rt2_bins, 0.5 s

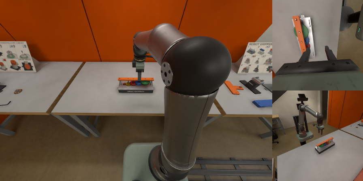R 492 119 219, 0 0 -100, -100 3 0, 52. Camera 11 149 615, 66 -1 -75, -2 -100 0

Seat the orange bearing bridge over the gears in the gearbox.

1 128 128 128 128 128 128 135
